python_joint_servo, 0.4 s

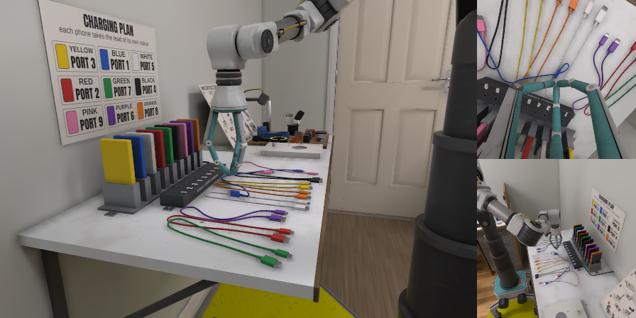R joints 55 42 -94 110 55 -75 -9, 457 -129 70, 0 0 -100, 11 99 0, 2, tips 0 -9 199, 6 3 199, -6 3 200. Torso joints 521. Base. Camera 214 562 286, 30 -92 -25, -95 -30 -2
arm.servo_j([0.958, 0.727, -1.640, 1.927, 0.952, -1.301, -0.157])
arm.gripper.move(0.002)
arm.move_thumb(0.000, -0.009, 0.199)
arm.move_index(0.006, 0.003, 0.199)
arm.move_middle(-0.006, 0.003, 0.200)
torso.move(0.521)
base.move(0.000, 0.000, 0.000)

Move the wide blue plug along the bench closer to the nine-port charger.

arm.servo_j([0.960, 0.725, -1.641, 1.926, 0.955, -1.306, -0.161])
arm.gripper.move(0.022)
arm.move_thumb(0.000, -0.022, 0.199)
arm.move_index(0.014, 0.007, 0.199)
arm.move_middle(-0.013, 0.007, 0.200)
